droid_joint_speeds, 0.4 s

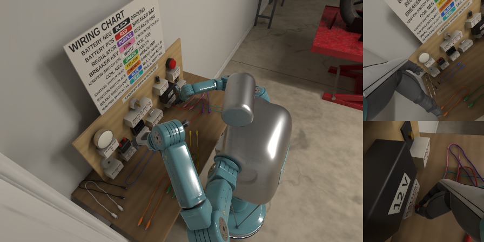R joints 71 39 -64 102 -138 92 -12, 610 -209 865, 60 42 -68, -8 -82 -57, 1, tips 17 35 125, 16 55 126, 7 45 63. L joints 33 124 32 107 125 -93 32, 329 341 1283, 0 0 -100, -100 0 0, 96, tips 15 12 123, 21 -106 124, 4 -106 125. Torso joints 231. Base. Camera 13 601 1927, 35 -52 -78, -87 -49 -6

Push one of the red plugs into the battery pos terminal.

[0.00, 0.00, 0.00, 0.00, 0.00, 0.00, 0.00, 1.00, -0.003, -0.009, 0.003, -0.002, 0.012, 0.005, 0.000, 0.001, -0.003, 0.00, 0.00, 0.00, 0.00, 0.00, 0.00, 0.00, 0.00, 0.000, 0.000, 0.000, 0.000, 0.000, 0.000, 0.000, 0.000, 0.000, 0.000, 0.000, 0.000, 0.000]
